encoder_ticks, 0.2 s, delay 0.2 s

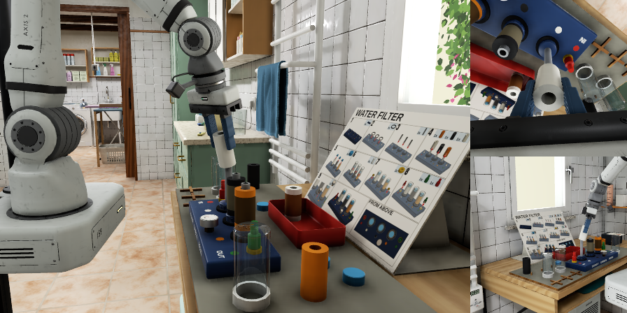R joints 5 -2 133 20 41 -65, 429 21 199, 19 21 -96, -72 70 1, 35. Torso joints 455. Base. Camera 422 -761 309, 4 98 -18, 100 -4 0
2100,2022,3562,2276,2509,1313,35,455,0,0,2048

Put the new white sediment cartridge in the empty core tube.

2037,2064,3510,2144,2553,1473,26,455,0,0,2048
